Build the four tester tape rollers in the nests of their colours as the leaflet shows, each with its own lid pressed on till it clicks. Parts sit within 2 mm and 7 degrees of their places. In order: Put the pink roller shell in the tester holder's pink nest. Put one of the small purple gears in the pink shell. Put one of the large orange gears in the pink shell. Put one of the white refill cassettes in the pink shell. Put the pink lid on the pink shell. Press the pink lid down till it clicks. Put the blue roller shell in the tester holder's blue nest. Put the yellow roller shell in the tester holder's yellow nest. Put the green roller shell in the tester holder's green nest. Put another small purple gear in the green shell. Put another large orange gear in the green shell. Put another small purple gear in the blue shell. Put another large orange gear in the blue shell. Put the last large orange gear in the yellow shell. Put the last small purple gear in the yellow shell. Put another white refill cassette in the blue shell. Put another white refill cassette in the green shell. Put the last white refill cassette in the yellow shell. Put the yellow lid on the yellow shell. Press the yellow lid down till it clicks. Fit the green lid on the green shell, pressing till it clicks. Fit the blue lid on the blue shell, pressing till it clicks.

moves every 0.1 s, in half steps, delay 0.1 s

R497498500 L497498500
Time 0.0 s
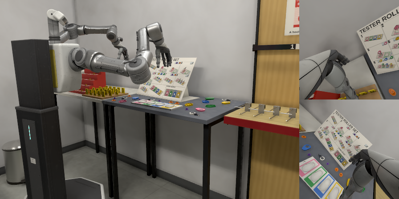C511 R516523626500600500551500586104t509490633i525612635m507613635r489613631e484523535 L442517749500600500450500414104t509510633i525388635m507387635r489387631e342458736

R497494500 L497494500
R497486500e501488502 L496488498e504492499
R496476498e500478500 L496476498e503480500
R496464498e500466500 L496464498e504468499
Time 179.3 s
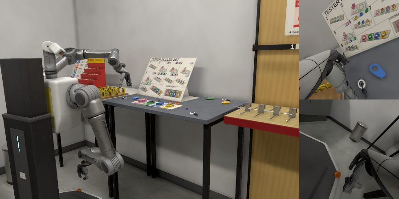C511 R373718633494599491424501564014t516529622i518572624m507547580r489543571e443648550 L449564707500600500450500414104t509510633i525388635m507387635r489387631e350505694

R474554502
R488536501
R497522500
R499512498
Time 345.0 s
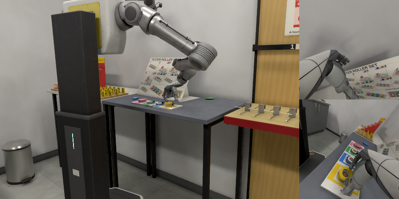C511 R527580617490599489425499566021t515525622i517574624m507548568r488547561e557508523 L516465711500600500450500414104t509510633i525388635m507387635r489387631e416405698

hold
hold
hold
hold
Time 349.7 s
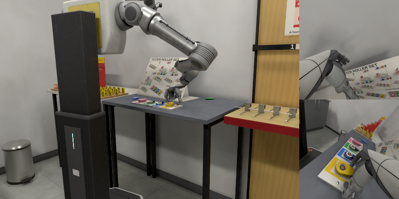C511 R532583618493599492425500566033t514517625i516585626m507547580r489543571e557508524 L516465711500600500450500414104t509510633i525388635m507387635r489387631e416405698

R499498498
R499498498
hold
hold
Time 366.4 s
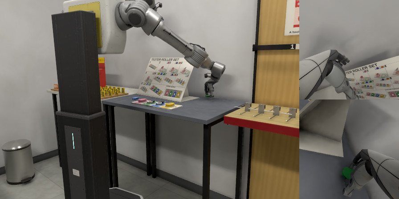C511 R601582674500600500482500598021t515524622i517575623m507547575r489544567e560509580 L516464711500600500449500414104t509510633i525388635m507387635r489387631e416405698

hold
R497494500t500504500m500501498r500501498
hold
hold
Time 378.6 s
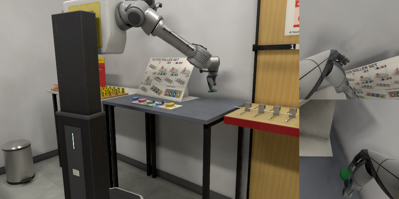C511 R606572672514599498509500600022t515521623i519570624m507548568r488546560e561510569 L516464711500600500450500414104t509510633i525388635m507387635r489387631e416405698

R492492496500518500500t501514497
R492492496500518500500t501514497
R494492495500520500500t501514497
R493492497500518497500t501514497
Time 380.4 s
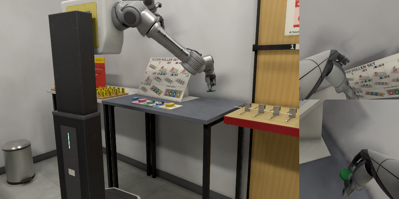C511 R601570665513599495538500593022t515521623i519570624m507548568r488546560e552516564 L515465708499600500447500415104t509510633i525388635m507387635r489387631e413405699

B476548465
B473554460
B471558457
B469562454
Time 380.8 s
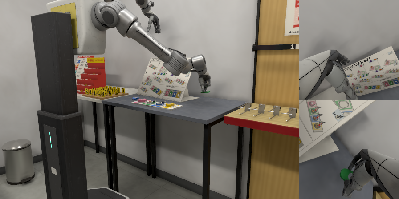C511 R587570648512599493547500588022t515521623i519570624m507548568r488546560e530516553 L505464700500600500438500421104t509510633i525388635m507387635r489387631e404405701

B468564453
B468565452
B469563453
B471560456
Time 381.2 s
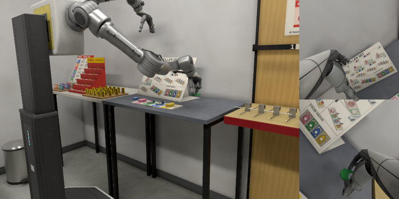C511 R566570627511599492558500581022t515521623i519570624m507548568r488546560e497516542 L492464690500600500428500431104t509510633i525388635m507387635r489387631e393405704

B472556459
B475550463
B478543468
B482535474
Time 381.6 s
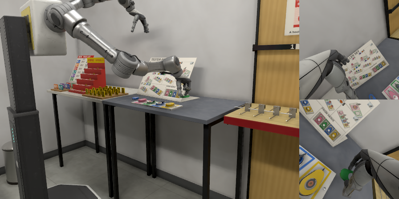C511 R547570613510599491567500574022t515521623i519570624m507548568r488546560e468516536 L480464684500600500421500439104t509510633i525388635m507387635r489387631e384405709

B486527480
B491517487
hold
hold
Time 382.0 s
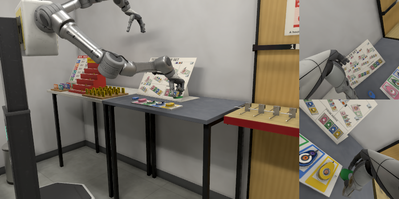C511 R538569607510599490571500570022t515521623i519570624m507548568r488546560e452516534 L475464681500600500418500443104t509510633i525388635m507387635r489387631e380405712

hold
hold
hold
hold
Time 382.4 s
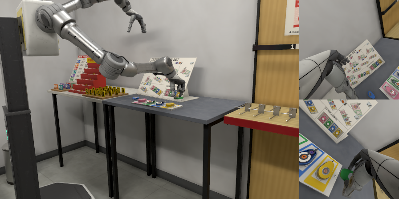C511 R539570607510599490571500570022t515521623i519570624m507548568r488546560e452516533 L476465681499600500418500443104t509510633i525388635m507387635r489387631e379405712

hold
hold
hold
R496498505500502500500
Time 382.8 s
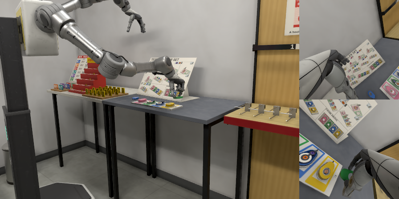C511 R538570607510599490571500571022t515521623i519570624m507548568r488546560e452516533 L475464681500600500418500443104t509510633i525388635m507387635r489387631e379405712

R493496510500506500500
R488496521500512500500t503515497
R487498529500518500500
R484500539499522498500
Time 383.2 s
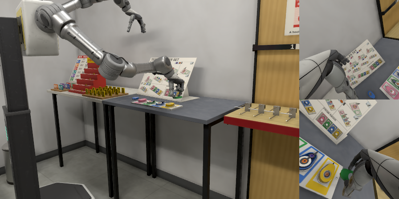C511 R537570610509599490575500566022t515521623i519570624m507548568r488546560e451517535 L475464681500600500418500443104t509510633i525388635m507387635r489387631e379405712

R482502543499524498500
R480502544500526500500
R481500546500526500500
R481498546499526498500
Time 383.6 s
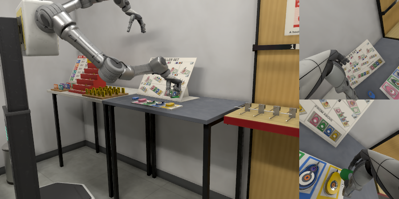C511 R534571618507599489586500552022t515521623i519570624m507548568r488546560e449522544 L476465681500600500418500443104t509510633i525388635m507387635r489387631e379405712

R481500546499526498500t504514497
R480500544499526498500t504514497
R483500544499526498500t504514497
R481500546500526500500t504514497 L496498501
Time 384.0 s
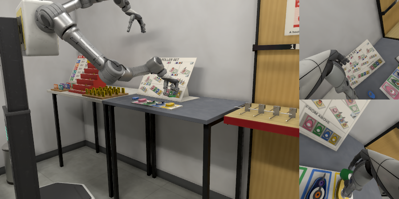C511 R531571627505599487594500535022t515521623i519570624m507548568r488546560e447525556 L475465681500600500418500443104t509510633i525388635m507387635r489387631e379405712

R480502544500526500500t504514497
R478500538499528498500t504514497
R475500533497530500500t504514497
R470498527500534500500t504514497i501487494
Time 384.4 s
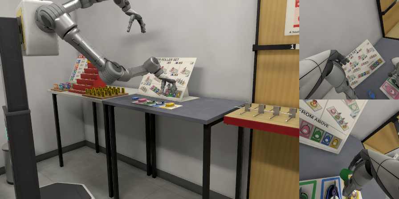C511 R527572636502599486599500516022t515521623i519570624m507548568r488546560e445526568 L475465681500600500418500443104t509510633i525388635m507387635r489387631e379405712

R465500520500536500500t504514497
R461500514499536498500t504514497
R459500512497538500500t505515497
R458500510498538501500t504515497e486496545
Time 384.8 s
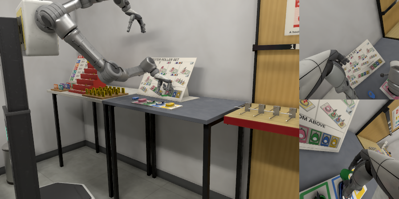C511 R520572640499599487600500490022t515521623i518570624m507548568r488546560e441528578 L475464681500600500418500443104t509510633i525388635m507387635r489387631e379405712

R460500509498538501500t504515497e487494544
R459502508497538500500t504515496e486494545
R459502508499538498500t504515496
R459500508500540500500t504515496
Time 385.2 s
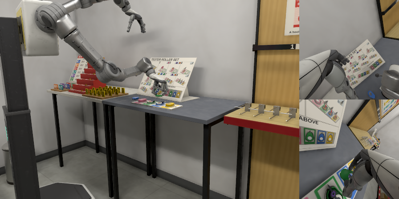C511 R512573641495599487593500463022t515521623i518570624m507548568r488546560e437528585 L475465681500600500418500443104t509510633i525388635m507387635r489387631e379405712

R459500508498540501500t504514497
R460502509498538501500t504514497
R461504508498536501500t504514497
R467508506498530501500t504514497
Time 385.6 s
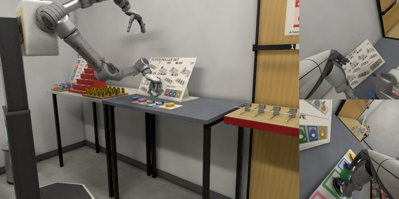C511 R504574643492599489579500439022t515521623i518570624m507548568r488546560e433527594 L475464681500600500418500443104t509510633i525388635m507387635r489387631e379405712

R474514504498522501500t504514497
R484518502500514500500t504514497
R492520499t504514497
R496516498500502500500t504514497
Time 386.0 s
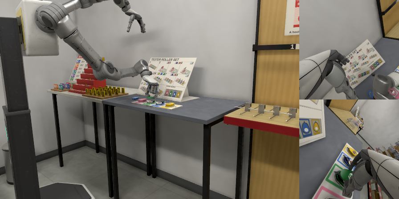C511 R500577644490599490570500428022t515521623i518570624m507548568r488546560e430526599 L475464681500600500418500443104t509510633i525388635m507387635r489387631e379405712

R497510500t504514497
Rt504514497
R497500500t504514497
Rt504514497
Rt504514497
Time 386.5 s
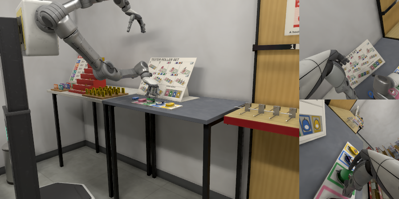C511 R499579644490599490569500428022t515521623i518570624m507548568r488546560e429526600 L475464681500600500418500443104t509510633i525388635m507387635r489387631e379405712

Rt504514497
Rt504514497
Rt504514497
Rt504514497
Rt504514497
Rt504514497
Rt504514497
R499498498t504514497
Rt504514497
Rt504514496
Rt504514496
Rt504514497
R498498497503500498500
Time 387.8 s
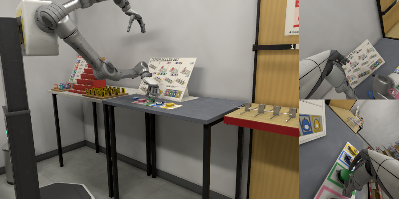C511 R500579644490599490569500428022t515521623i518571624m507548568r488546560e429526600 L475464681500600500418500443104t509510633i525388635m507387635r489387631e379405712

R498498497506500495500
R496500495510498493500
R496500495515498489500
R495502494515498489500
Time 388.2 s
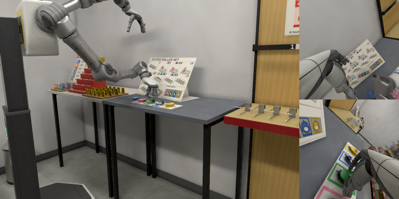C511 R500580644493600495570501429022t515521623i518570624m507548568r488546560e428528597 L475465681500600500418500443104t509510633i525388635m507387635r489387631e379405712

R495502496511500492500
R496502498507500493500
R499502498
hold
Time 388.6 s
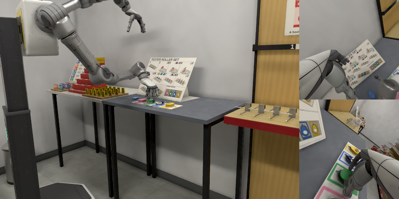C511 R499580644499600502570502429022t515521623i518570624m507548568r488546560e425533593 L475464681500600500418500443104t509510633i525388635m507387635r489387631e379405712

hold
R497498500
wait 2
R496498498502500499500
R496500498505500496500
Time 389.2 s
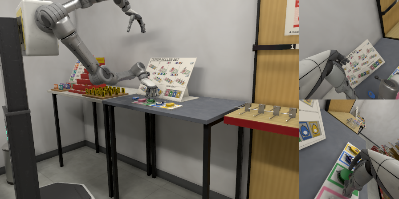C511 R500581644500600502570502429022t515521623i518570624m507548568r488546560e425533592 L475464681500600500418500443104t509510633i525388635m507387635r489387631e379405712

R498504497505500496500
R498506497502500496500
hold
R497502500502500499500
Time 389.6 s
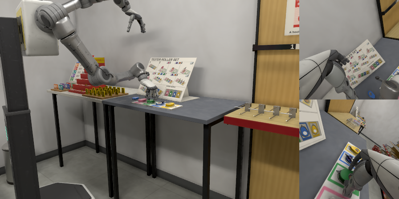C511 R500582644502600505570502429022t515521623i518570624m507548568r488546560e424534591 L475464681500600500418500443104t509510633i525388635m507387635r489387631e379405712

hold
hold
hold
R497500500
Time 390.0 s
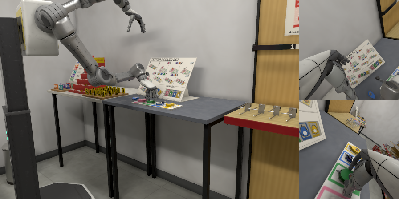C511 R499582644502600506570502429022t515521623i518570624m507548568r488546560e424534591 L475464681500600500418500443104t509510633i525388635m507387635r489387631e379405712

R497502500
R497504500
R499506498
hold
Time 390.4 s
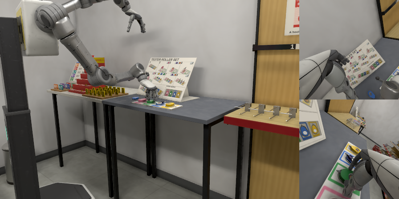C511 R499582644502600506570502429022t515521623i518570624m507548568r488546560e424534591 L475464681500600500418500443104t509510633i525388635m507387635r489387631e379405712

R497506500
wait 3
R497502500
R497498500
R497496500
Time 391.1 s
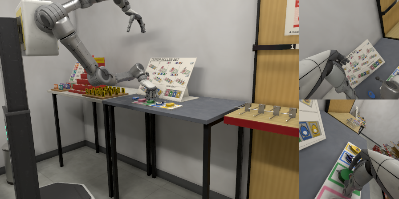C511 R499582644502600506570502429022t515521623i518571624m507548568r488546560e424534591 L475465681500600500418500443104t509510633i525388635m507387635r489387631e379405712

R498494497
hold
R497494500
R497496500
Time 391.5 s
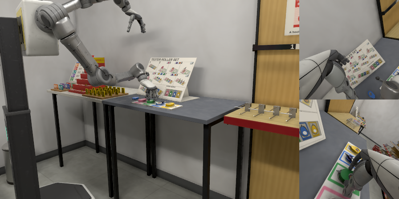C511 R499582644502600506570502429022t515521623i518570624m507548568r488546560e424534591 L475465681500600500418500443104t509510633i525388635m507387635r489387631e379405712

hold
hold
hold
R499496498
R499494498
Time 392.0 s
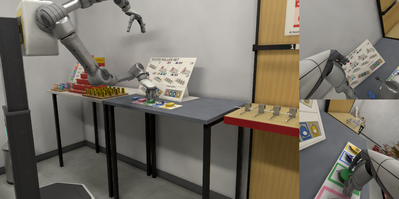C511 R499582644502600505570502429022t515521623i518570624m507548568r488546560e424534591 L475464681500600500418500443104t509510633i525388635m507387635r489387631e379405712

hold
hold
R497498500
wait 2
R499500498
hold
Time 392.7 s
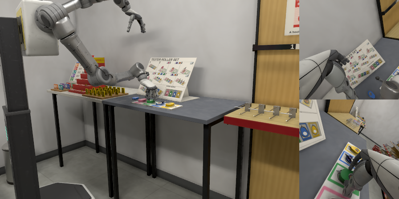C511 R499581644502600505570502429022t515521623i518570624m507548568r488546560e424534591 L475464681500600500418500443104t509510633i525388635m507387635r489387631e379405712

R499502498
R497502500
R497502500
hold
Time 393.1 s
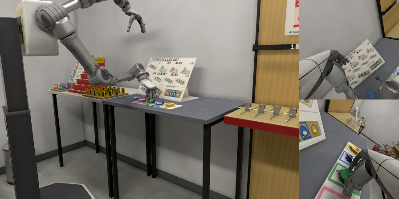C511 R499582644502600506570502429022t515521623i518570624m507548568r488546560e424534591 L475464681500600500418500443104t509510633i525388635m507387635r489387631e379405712

hold
R499500498
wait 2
Rt501507499i501493498
R497498500t500499500i500499500
Ri500501500
Rt500499500
R499496498t500498500i500502500
R499492498i500502500
